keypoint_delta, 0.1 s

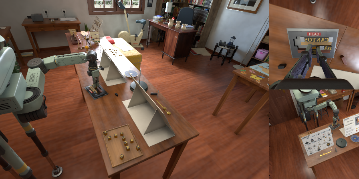R -280 681 942, 0 100 0, -63 0 77, 12. Base. Camera 746, 4 60 80, 100 -6 0

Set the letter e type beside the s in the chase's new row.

R500503500497500504503500497 B500500500
